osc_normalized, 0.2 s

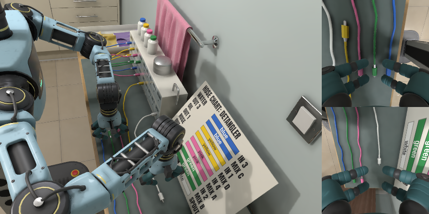R 417 -384 910, 0 0 -100, 100 0 0, 24, tips 19 -20 109, 19 20 109, -19 20 109, -19 -20 109. L 321 -111 820, 0 -2 -100, -100 3 0, 23, tips 19 20 109, 19 -20 109, -19 -20 109, -19 20 109. Base. Camera 224 -723 1590, 31 65 -69, 93 -34 10

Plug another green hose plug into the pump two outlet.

[0.000, 0.000, 0.000, 0.000, 0.000, 0.000, 0.57, 0.000, 0.000, 0.000, 0.000, 0.000, 0.000, 0.000, 0.000, 0.000, 0.000, 0.000, 0.000, -0.003, 0.000, -0.010, 0.000, 0.000, 0.000, 0.62, 0.000, -0.008, -0.006, 0.000, 0.015, -0.005, 0.000, 0.013, -0.005, 0.000, -0.012, -0.005, 0.000, 0.000, 0.000]
